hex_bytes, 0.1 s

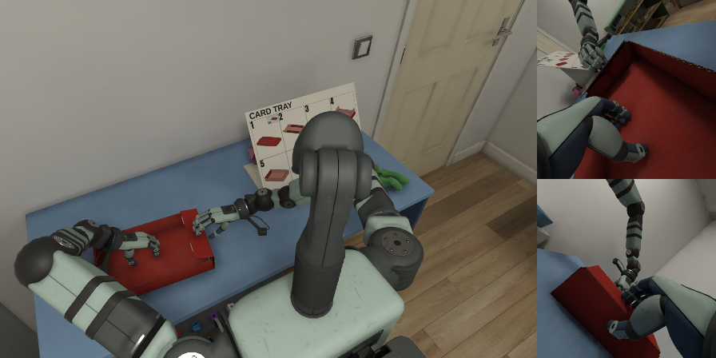R -184 853 622, -66 70 -27, -65 -71 -28, 40, tips 12 13 104, 17 66 105, 4 65 106, -10 66 102. L -359 897 570, 1 100 2, -86 2 -51, 48, tips 13 -9 105, 17 -70 105, 3 -70 105, -11 -70 102. Base. Camera 911, 0 71 71, 100 0 0

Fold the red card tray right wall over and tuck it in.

7FF80C80D88880580481C800800800800800800800800800800800800800800800800800800962800800800800800800800800800800800800800800800
